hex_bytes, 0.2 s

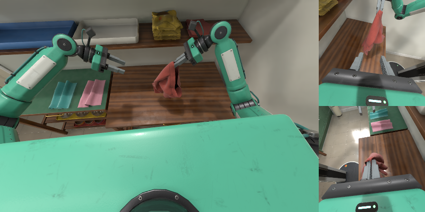R 78 379 421, -74 67 -8, -10 0 99, 3. L -181 379 403, 82 57 9, 11 0 -99, 50. Base. Camera 1527, 0 89 45, 100 0 0

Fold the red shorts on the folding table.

800800800800800800FC38008008008008008008C9800800800
